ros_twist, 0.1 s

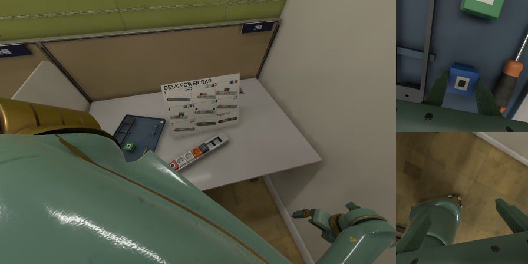R 358 -311 801, 0 0 -100, 0 -100 0, 110. L 45 490 792, -1 0 -100, 49 -87 0, 43. Base. Head 37 56. Camera 103 43 1424, 45 34 -83, 61 -80 0

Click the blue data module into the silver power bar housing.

right_twist: {linear: {x: 0.000, y: 0.000, z: 0.000}, angular: {x: 0.00, y: 0.00, z: 0.00}}
right_gripper: {position: 0.110}
left_twist: {linear: {x: 0.000, y: 0.000, z: 0.000}, angular: {x: 0.00, y: 0.00, z: 0.00}}
left_gripper: {position: 0.033}
cmd_vel: {linear: {x: 0.000, y: 0.000}, angular: {z: 0.00}}
head: {pan: 0.00, tilt: 0.00}
